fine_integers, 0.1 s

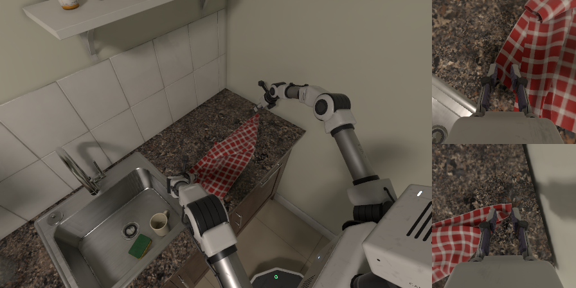R 739 -601 1005, 50 -13 -86, -26 -97 0, 30. L 734 -61 930, 36 -56 -74, -85 -53 -1, 27. Camera 232 248 1835, 46 -45 -76, -72 -69 -3
73878,-60080,100479,29380,-3861,8178,2983,73401,-6126,93008,23188,-12872,8990,2720

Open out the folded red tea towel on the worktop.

73882,-60109,100466,29387,-3863,8169,2984,73015,-6430,92710,23180,-12814,8890,1726
